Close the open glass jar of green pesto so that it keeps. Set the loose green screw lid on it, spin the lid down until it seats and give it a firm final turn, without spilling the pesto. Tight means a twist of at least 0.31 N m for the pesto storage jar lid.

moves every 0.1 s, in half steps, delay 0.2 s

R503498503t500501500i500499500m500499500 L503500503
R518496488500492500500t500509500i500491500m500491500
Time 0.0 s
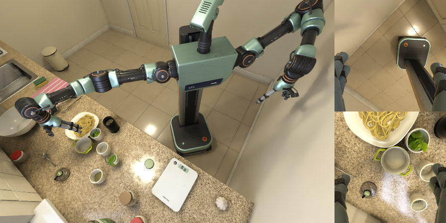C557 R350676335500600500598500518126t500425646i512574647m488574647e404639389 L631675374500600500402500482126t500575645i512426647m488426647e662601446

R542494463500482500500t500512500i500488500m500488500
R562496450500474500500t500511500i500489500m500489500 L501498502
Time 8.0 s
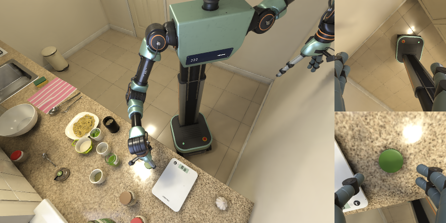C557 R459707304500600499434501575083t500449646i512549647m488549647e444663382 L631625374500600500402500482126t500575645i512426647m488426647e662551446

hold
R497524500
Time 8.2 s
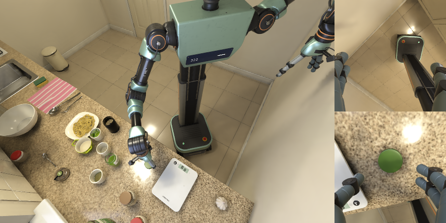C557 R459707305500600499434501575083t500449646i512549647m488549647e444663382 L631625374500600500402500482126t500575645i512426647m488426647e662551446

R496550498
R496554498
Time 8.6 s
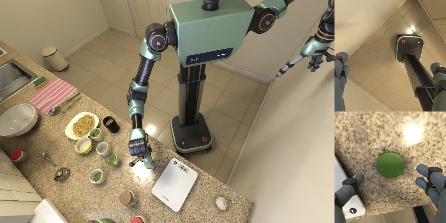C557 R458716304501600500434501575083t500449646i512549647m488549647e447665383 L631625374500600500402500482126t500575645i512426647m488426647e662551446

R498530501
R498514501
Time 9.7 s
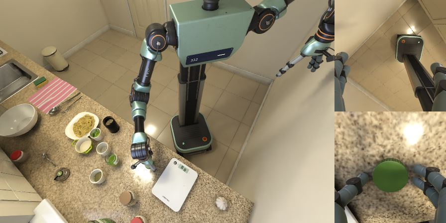C557 R458723303500600500434500575065t500459646i512542647m488542647e449666383 L631625374500600500402500482126t500575645i512426647m488426647e662551446

Rt500508499i500494499m500494499
Rt500521495i500486497m500486497
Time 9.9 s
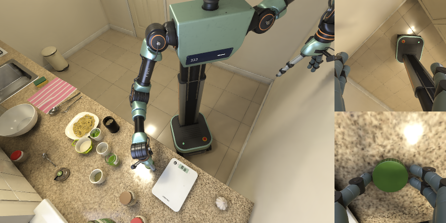C557 R458723303500600500434500575057t500461646i512536647m488536647e449666383 L631625374500600500402500482126t500575645i512426647m488426647e662550446

Rt500530490i500477494m500477494
Rt500529490i500476494m500478495
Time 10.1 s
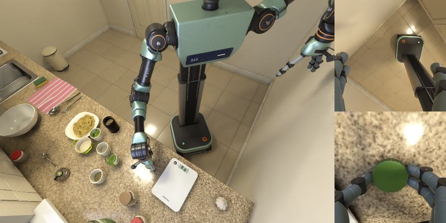C557 R458723303500600500434500575053t500465646i512534647m488535647e449666383 L631625374500600500402500482126t500575645i512426647m488426647e662550446

Rt500527491i500476494
Rt500524493i500478495m500480496
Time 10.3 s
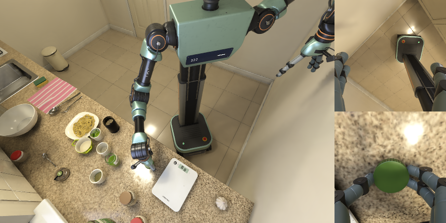C557 R458723303500600500434500575047t500469645i512533646m488532646e449666383 L631625374500600500402500482126t500575645i512426647m488426647e662550446

R501496502t500521494i500480496m500482496
R500484503t500520495i500481496m500484497
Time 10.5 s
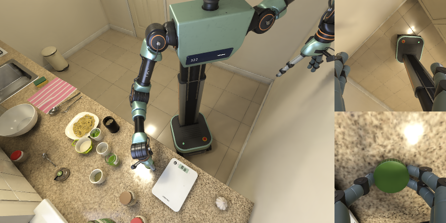C557 R458723303500600500434501575046t500469645i512533646m488532646e449666383 L631625374500600500402500482126t500575645i512426647m488426647e662551446

R498470501500498500500t500519495i500483496m500485496
R497458503500494500500t500518496i500484497m500486497
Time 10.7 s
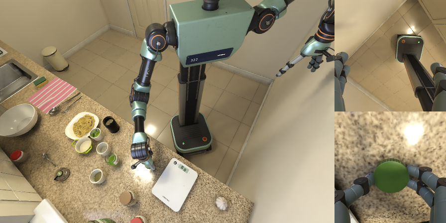C557 R458722303500600500434501575047t500469645i512533646m488532646e449666383 L631625374500600500402500482126t500575645i512426647m488426647e662551446

R493450503500490500500t500517496m500487497
R484442505500484500500i500485497
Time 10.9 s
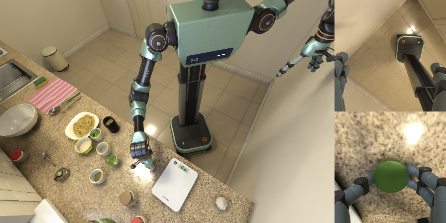C557 R458718303500600500433501574047t500468645i512533646m488532646e447665382 L631625374500600500402500482126t500575645i512426647m488426647e662551446

R474434506500476500500t500517496i500486497m500488498
R462428507500470500500t500516496
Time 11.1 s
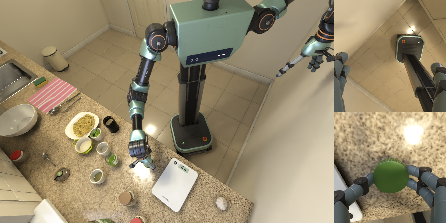C557 R457714304500600500431501572047t500468645i512533646m488531646e446664382 L631625374500600500402500482126t500575645i512426647m488426647e662551446

R454424509502468499500
R445426511502466499500
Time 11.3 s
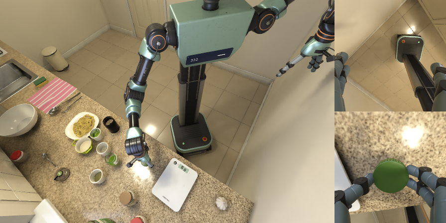C557 R455707304500600499425501566047t500468645i512533646m488531646e441661382 L631625374500600500402500482126t500575645i512426647m488426647e662551446

R436432513500466500500
R427450518500466500500
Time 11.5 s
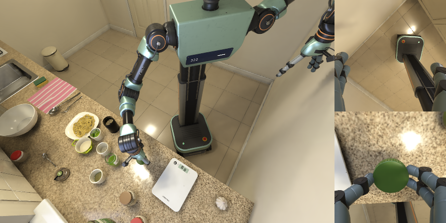C557 R448697305500600500415500553047t500468645i512533646m488532646e429652382 L631625374500600500402500482126t500575645i512426647m488426647e662551446

R415464520500466500500
R413484519502466499500
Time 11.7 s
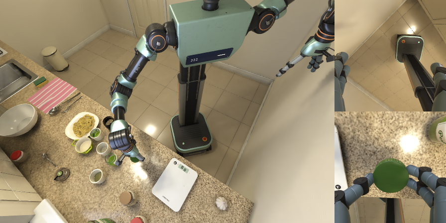C557 R441690306500600500409500542047t500468645i512533646m488532646e421643384 L631625374500600500402500482126t500575645i512426647m488426647e662551446

R410496519502466499500
R413500519499468498500
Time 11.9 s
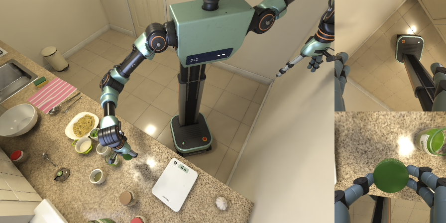C557 R431688308500600500404500529047t500468645i512533646m488531646e413633387 L631625374500600500402500482126t500575645i512426647m488426647e663551446

R419498517499470498500t500515497i500487498m500489498
R430498516500474500500
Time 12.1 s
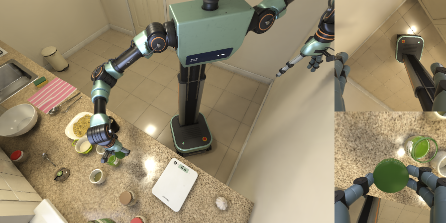C557 R421688310501600500401501517047t500468645i512533646m488531646e408623389 L631625374500600500402500482126t500575645i512426647m488426647e662551446

R445498514498480501500
R468498508498488501500
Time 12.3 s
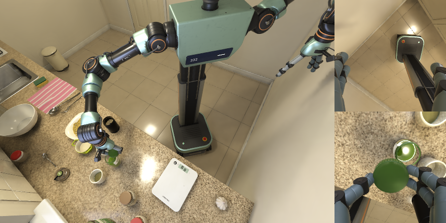C557 R413688312501600500400501506047t500468645i512533646m488532646e405615390 L631625374500600500402500482126t500575645i512426647m488426647e662551446

Rt500514497m500490498
Ri500488498
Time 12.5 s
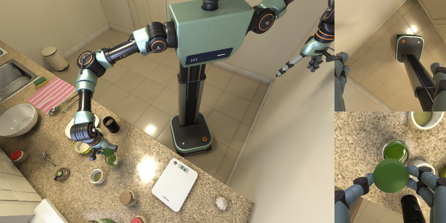C557 R407688313501600500400501499047t500468645i512533647m488532646e404608390 L631625374500600500402500482126t500575645i512426647m488426647e662550446

hold
hold
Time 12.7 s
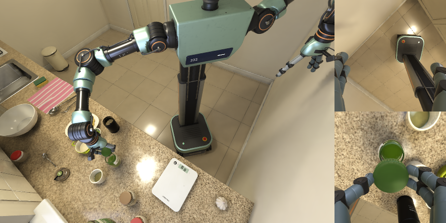C557 R407688312501600500400501498047t500468645i512533647m488532646e404609390 L631625374500600500402500482126t500575645i512426647m488426647e662550446

hold
R502496506t500513497
hold
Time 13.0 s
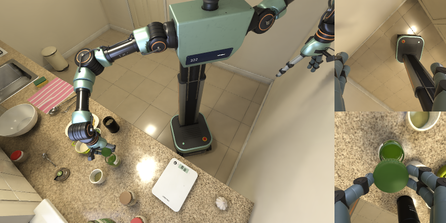C557 R407688312501600500400501498047t500468645i512533647m488532646e404609390 L631625374500600500402500482126t500575645i512426647m488426647e662550446

hold
hold
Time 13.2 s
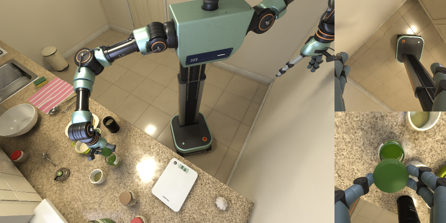C557 R407688313501600500400501498048t500467645i512533647m488532646e404606389 L631625374500600500402500482126t500575645i512426647m488426647e662550446

hold
R501506494502500512500
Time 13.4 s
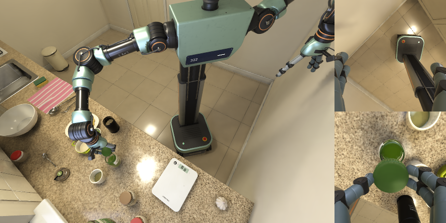C557 R407688313501600500400501498048t500467645i512533647m488532646e404607389 L631625374500600500402500482126t500575645i512426647m488426647e662550446

R506512482502500522500
R514516476502500524500
